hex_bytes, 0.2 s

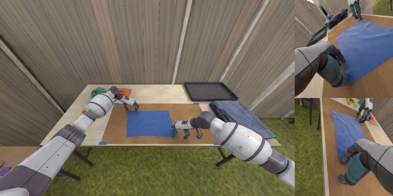R 250 707 368, 11 99 -8, -81 14 57, 50, tips 22 23 154, 30 93 155, 6 93 154. L -149 723 630, 13 99 0, -99 13 0, 49, tips 22 -23 154, 30 -93 155, 6 -92 154. Base. Head 0 42. Camera 1549, 0 67 74, 100 0 0

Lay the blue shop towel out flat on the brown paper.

7FB8E272780080080095F8008008007FF7F080080080080080080080080080080093A800800800800800800800800800800800800800800
